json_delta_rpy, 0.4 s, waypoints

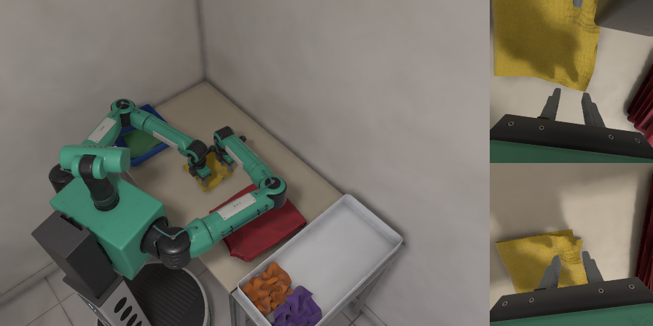R 610 -73 60, -1 0 -100, -30 -95 0, 38. L 485 -23 60, -1 0 -100, -31 -95 0, 37. Base. Camera -299 -758 1543, 52 33 -79, 54 -84 0

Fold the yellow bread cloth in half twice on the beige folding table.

{"right": {"position": {"x": 0.9, "y": -2.5, "z": 11.0}, "rotation": {"roll": -0.6, "pitch": -0.2, "yaw": 0.0}}, "left": {"position": {"x": -1.2, "y": -1.6, "z": 10.7}, "rotation": {"roll": 0.3, "pitch": 0.1, "yaw": 0.0}, "grip": 0.37}, "base": {"forward": 0.2, "left": 0.4, "turn_left": 0.0}}
